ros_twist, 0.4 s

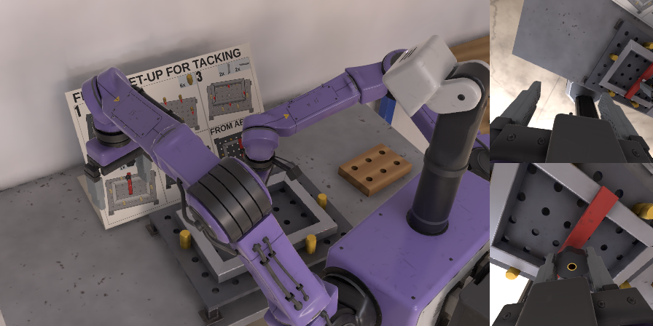R 480 -60 133, 0 0 -100, 46 -89 0, 47. L 519 275 376, 0 0 -100, 0 -100 0, 94. Base. Camera -240 762 1226, 51 -55 -66, -71 -70 3

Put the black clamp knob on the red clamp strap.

right_twist: {linear: {x: 0.001, y: 0.000, z: -0.007}, angular: {x: 0.00, y: 0.00, z: 0.00}}
right_gripper: {position: 0.037}
left_twist: {linear: {x: 0.000, y: 0.000, z: 0.000}, angular: {x: 0.00, y: 0.00, z: 0.00}}
left_gripper: {position: 0.094}
cmd_vel: {linear: {x: 0.000, y: 0.000}, angular: {z: 0.000}}
